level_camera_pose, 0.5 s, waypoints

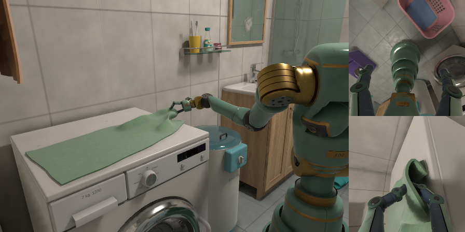R -28 306 1077, -96 23 15, 27 92 30, 0, tips 0 -2 92, 0 6 96. L 415 182 324, 0 100 0, -100 0 7, 83, tips 0 50 96, 0 -49 97. Camera 1204, -1 30 95, 100 3 0
R493577519404523515527592530000t500500500i500500500 L604545331500600500400500507083t500500500i500500500

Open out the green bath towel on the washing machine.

R498578523403518516521595523000t500519486i500468469 L604546331500600500400500507083
